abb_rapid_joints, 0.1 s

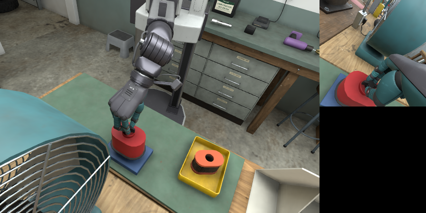R joints -13 91 156 -23 -61 41, 781 111 154, 1 0 -100, 93 -38 1, 9, tips 16 35 121, 24 58 122, 8 58 123, -8 29 64, -17 31 57. Torso joints 706. Camera 1111 240 610, -70 -10 -71, -28 95 13
MoveAbsJ [-12.5,90.7,156.1,-23.0,-60.6,40.8], vmax, fine, tool0;
g_MoveTo 8.7;
Set_thumb [15.5,34.6,121.5];
Set_index [24.2,58.4,122.0];
Set_middle [8.3,58.3,122.9];
Set_ring [-7.7,28.9,64.3];
Set_little [-16.8,30.9,56.7];
Set_torso [705.8];

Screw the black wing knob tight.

MoveAbsJ [-13.8,90.9,165.3,-27.3,-65.0,49.4], vmax, fine, tool0;
g_MoveTo 0.0;
Set_thumb [21.5,62.6,107.4];
Set_index [21.7,48.8,119.4];
Set_middle [4.7,39.6,113.1];
Set_ring [-8.0,29.2,62.6];
Set_little [-16.1,30.9,57.6];
